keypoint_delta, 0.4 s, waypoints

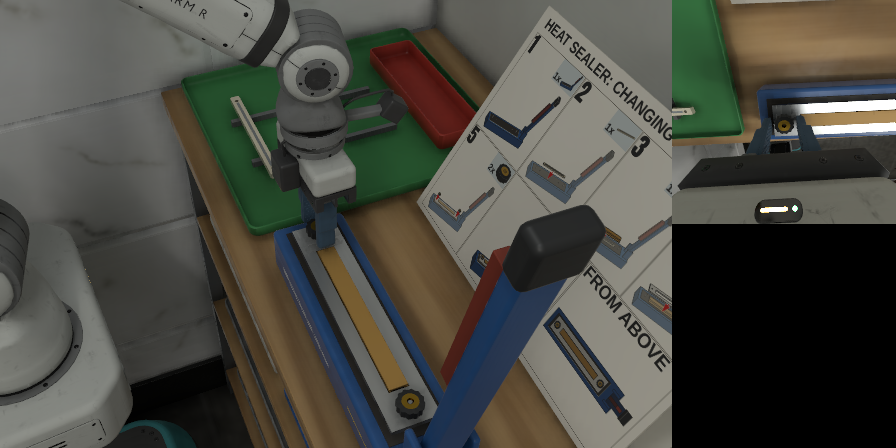R -28 627 634, 0 100 0, 40 0 -92, 35. Base. Camera 717, -1 70 71, 100 1 0

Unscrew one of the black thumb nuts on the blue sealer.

R500500500505500488494499512 B500500500
